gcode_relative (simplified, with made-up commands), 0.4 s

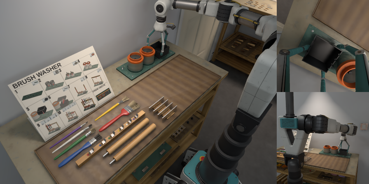R 703 -243 57, -1 -1 -100, 0 100 -1, 109, tips 0 -59 200, 54 33 200, -53 31 200. Base. Camera -28 704 851, 48 -50 -72, -71 -71 2

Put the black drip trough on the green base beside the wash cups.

G91 G1 X-0.3 Y1.0 Z-6.2 A0.0 B0.0 C0.0 S94.5
M100 (middle) 0.8 0.3 -0.9
